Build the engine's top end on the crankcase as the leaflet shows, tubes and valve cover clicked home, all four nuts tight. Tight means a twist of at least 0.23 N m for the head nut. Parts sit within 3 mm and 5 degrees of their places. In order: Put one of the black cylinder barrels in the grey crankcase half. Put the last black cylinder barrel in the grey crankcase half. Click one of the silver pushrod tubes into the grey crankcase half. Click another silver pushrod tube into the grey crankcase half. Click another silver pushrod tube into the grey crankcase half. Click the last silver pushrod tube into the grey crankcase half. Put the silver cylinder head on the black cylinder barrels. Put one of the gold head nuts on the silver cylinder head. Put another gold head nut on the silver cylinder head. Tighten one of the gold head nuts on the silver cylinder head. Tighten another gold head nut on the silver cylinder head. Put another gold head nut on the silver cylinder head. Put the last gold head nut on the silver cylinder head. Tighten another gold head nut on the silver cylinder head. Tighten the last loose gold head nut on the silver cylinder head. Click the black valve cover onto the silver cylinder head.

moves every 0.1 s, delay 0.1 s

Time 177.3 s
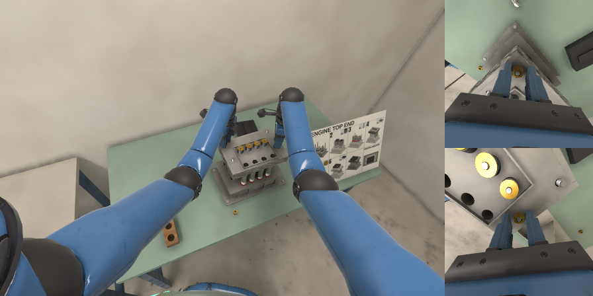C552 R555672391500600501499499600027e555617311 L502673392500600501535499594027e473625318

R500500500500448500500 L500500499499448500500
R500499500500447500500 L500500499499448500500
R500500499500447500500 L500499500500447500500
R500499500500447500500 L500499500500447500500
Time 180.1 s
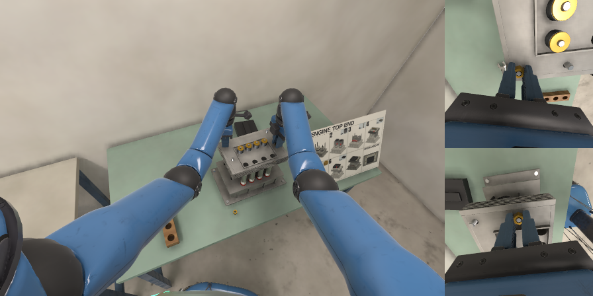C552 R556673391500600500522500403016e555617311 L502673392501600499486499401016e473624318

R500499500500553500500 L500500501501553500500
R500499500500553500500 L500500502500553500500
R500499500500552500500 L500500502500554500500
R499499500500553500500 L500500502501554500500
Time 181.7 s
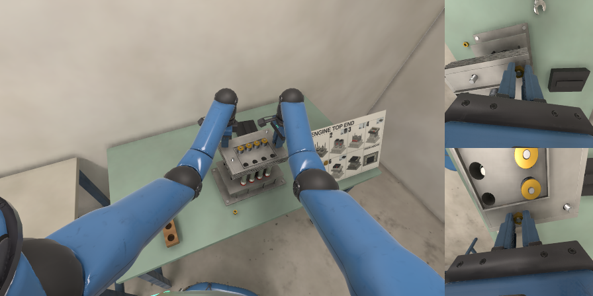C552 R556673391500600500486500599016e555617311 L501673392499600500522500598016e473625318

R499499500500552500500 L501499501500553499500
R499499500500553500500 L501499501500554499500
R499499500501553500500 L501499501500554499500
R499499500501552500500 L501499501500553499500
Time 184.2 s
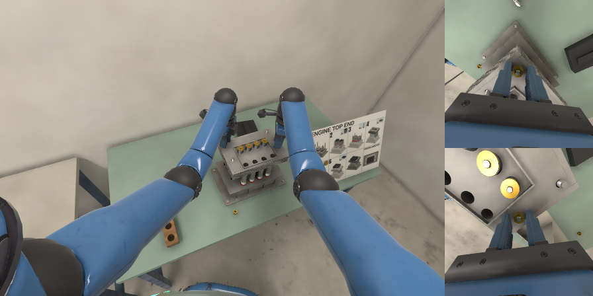C552 R555672391499600500507500600027e555617311 L502673392500600500542500591027e473625318

R500500499500450500500 L499499499500450500500
R500499499500450500500 L500500500500450500500
R500499499500450500500 L500500500500450500500
R500499500500451500500 L500499500500450500500
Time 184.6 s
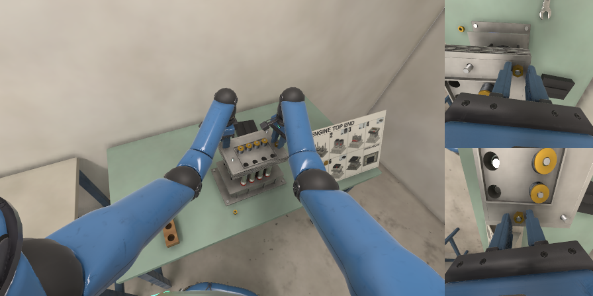C552 R556672390499600500429499570027e555617311 L502673392500600500459500591027e473625318

R500500500500451500500 L500499500500450500500
R499500500500450500500 L500499499499451500500
R499500500500450500500 L500500499499451500500
R500499500500451500500 L500500500500450500500
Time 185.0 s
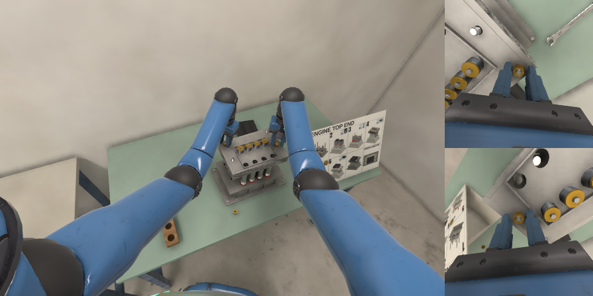C552 R556672390499600500400499502027e555617311 L502673392500600499408500538027e473624318

R500499499500451500500 L500499500501450500500
R500500499500450500500 L500499500500451500500
R500501499500450500500 L500500499500451500500
R500501500500450500500 L500500500500450500500
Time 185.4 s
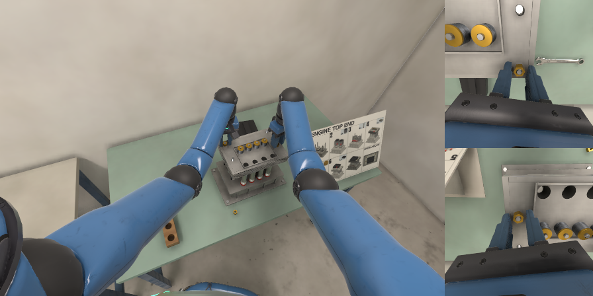C552 R556672390500600499426499432027e555617311 L502673392500600499407500464027e473624318

R500502500500450500500 L500500500500450500500
R500501500501462500473 L500499500500462500473
R500500500501482500500 L500499499500482500500
hold
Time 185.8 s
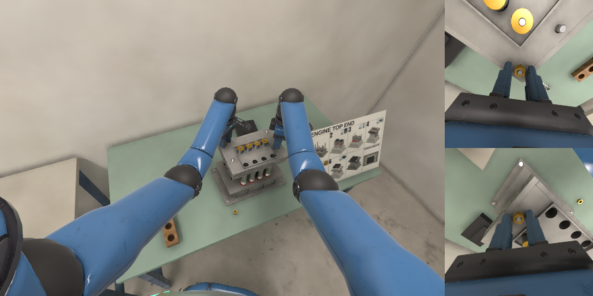C552 R557673391500600500472500404027e555617310 L502673392500600499439499421027e473624318

hold
L500500500
hold
R500500500500512500500 L501500501501511500500
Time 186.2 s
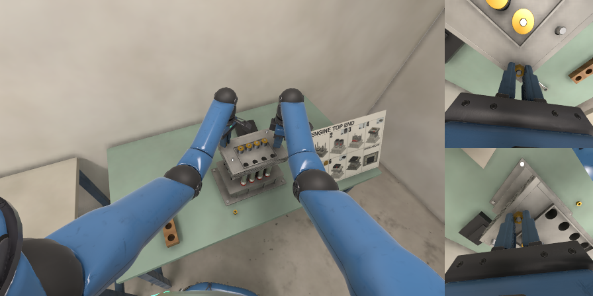C552 R557673391500600500472500404016e555617311 L502673392500600499439499421016e473624319

R500500500500532500500 L501500501500532499500
R500500499500546500500 L501500501500546499500
R500500499500550500500 L500500501500550500500
R500500499499551500500 L500500501501551500500
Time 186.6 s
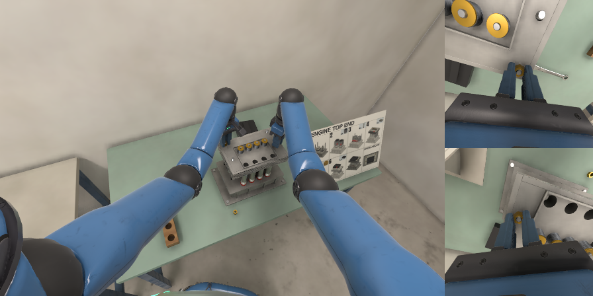C552 R556673390500600500422500438016e555617311 L502673392500600499405499469016e473624319

R500500499500551500500 L500500501501551500500
R500500499500550500500 L500500501500551500500
R500500499500550501500 L500500501500551500500
R499500499500551501500 L500500501500551500500
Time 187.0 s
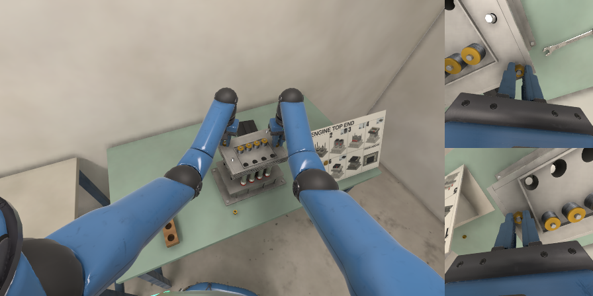C552 R556673390500600500401500510016e555617311 L502673392499600499410500544016e473624318

R499500499499551501500 L500500501500551500500
R499500499499550501500 L500500501500551499500
R499500499500550500500 L500500501500551499500
R499500499500551500500 L499500501500551500500
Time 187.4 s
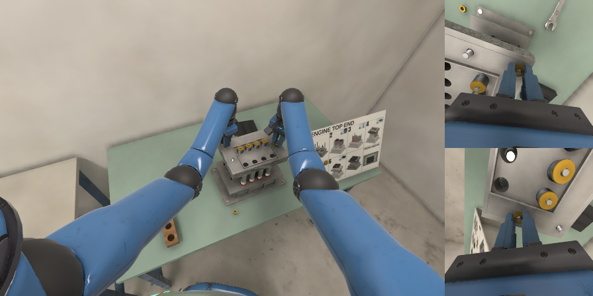C552 R556673391500600500436500577016e555617311 L502673392499600500466500594016e473624318

R498500499500551501500 L499500501501551500500
R498500499500545501500 L499500502501546500500
R498500500500536501500 L500500502500537500500
R498500500500528500500 L500500502500528500500
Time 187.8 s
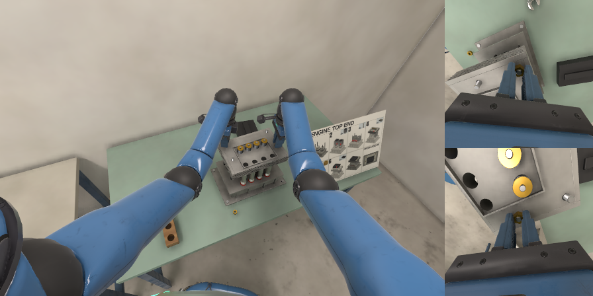C552 R556673391500600501492499600016e555617311 L501673392499600500526500597016e473625318

R498500500500522500500 L500500502501522499500
R498500500500515501500 L500500502501516499500
hold
hold
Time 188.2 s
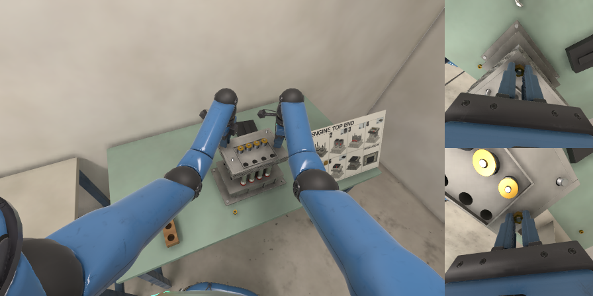C552 R556673391500600501520499598016e555617311 L502673392500600500551500586016e473625318

hold
R498500500500506500500 L500500502500508500500
R498500500500510500500 L499500502500514500500
R498500500500508501500 L499500502501511500500
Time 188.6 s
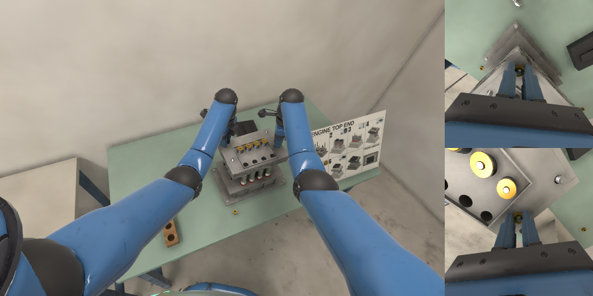C552 R556673391500600501527499596016e555617311 L502673392500600500559501581016e473624318

hold
hold
R498500500500501500514 L500500502501502500514
R498500500500501500511 L500500502501502500511
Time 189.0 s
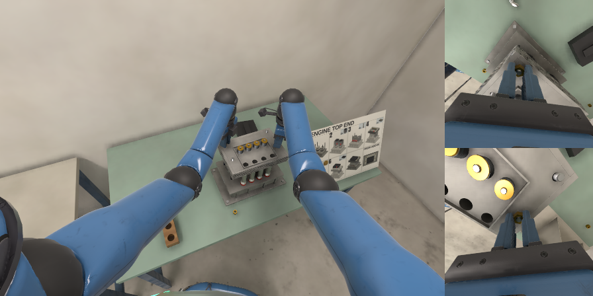C552 R556673391500600501530499595016e555617311 L501673392499600500561500579016e473625318

hold
L499500501
hold
hold
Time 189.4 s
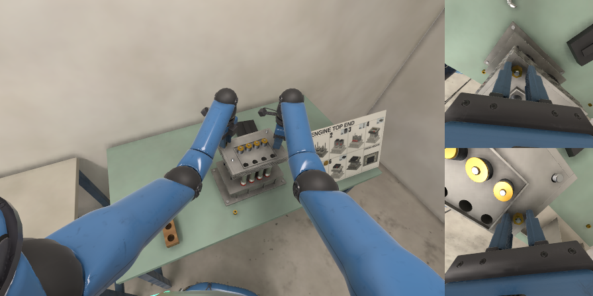C552 R555673391500600501530499595027e555617310 L502673392499600501563500578027e473625318

hold
hold
hold
R500486498 L500487499
R501475496500498500513 L501476497500498500505
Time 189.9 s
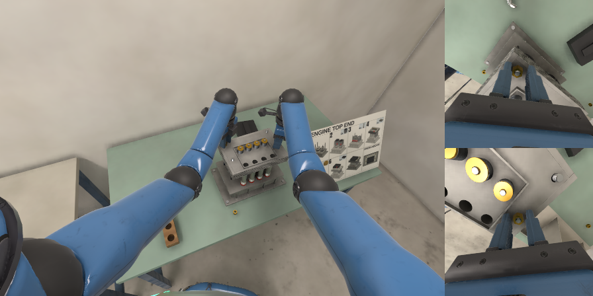C552 R555672391500600501531499595027e555618310 L501673392499600501563500578027e473625318

R506475488504491498500 L502480491500489500500
R512481478507483497500 L503492484500480500500
R517484471509477495500 L504498479500474499500
R520485466511472493500 L505501476501470499500
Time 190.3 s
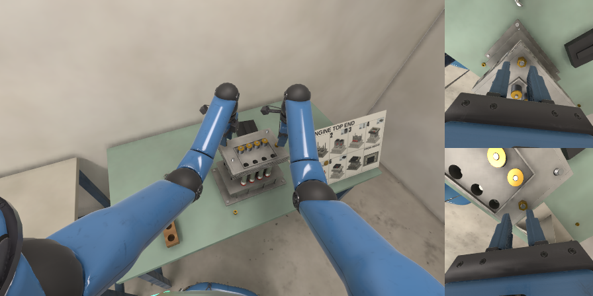C552 R558663386502600507517493598027e556625304 L503666388499600501549500587032e474626316

R522486463511470491500 L506503474502467498500
R523486461511469488500 L507504474504465497500
R523485460511468486500 L507504474504464496500
R523485459511468484500 L506504473503464495500
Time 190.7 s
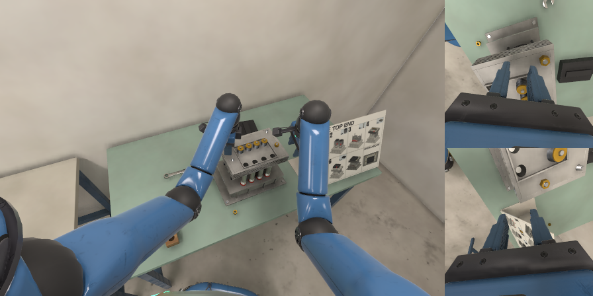C552 R568656368509595529466475591040e558644281 L505667376502600506495494600032e472637303

R524485459510469482500 L507504473503464494500
R524484459510470480500 L507504473502464494500
R523484460509471479500 L507504472500464494500
R522484461508473478500 L506504472499464493500
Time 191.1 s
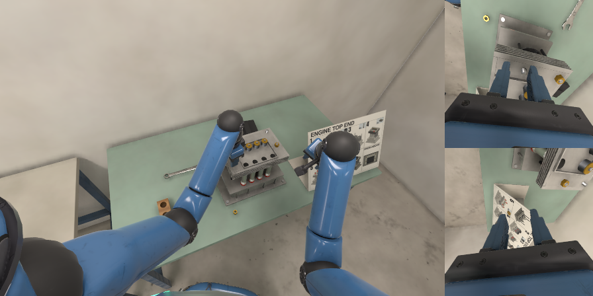C552 R579649350515586550423479560040e559653260 L509669364506599512443493582032e470645292

R519486466507477480500 L506504472499464493500
R514489474505483484500 L506504472498464493500
R509493484503490489500 L506505474497465494500
R504497494502496495500 L505508478495465495500
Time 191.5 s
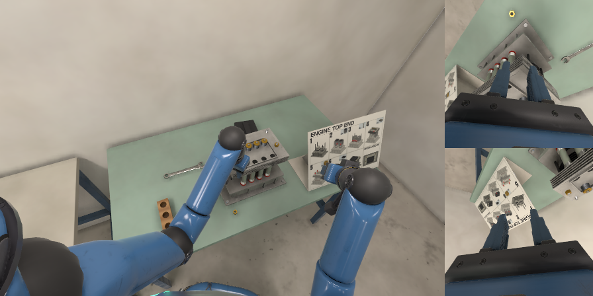C552 R586643337519575563405498532040e558656246 L512671352509599515408502540032e467649283

L504514481494468497500
L503522483492476500500
L501529485491485503500
L500534488491494505500
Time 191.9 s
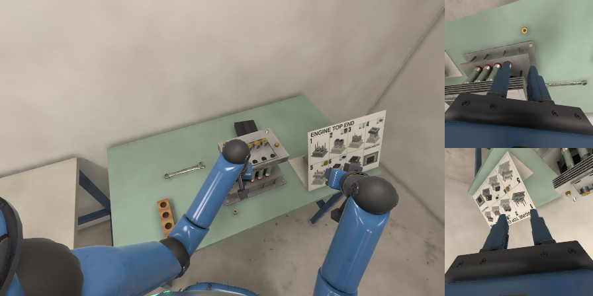C552 R587643336520574564404500530040e558656245 L514677344506599509400506501032e467651279

L500536492493499505500
L499536496
L499536499499500501500
L499535499
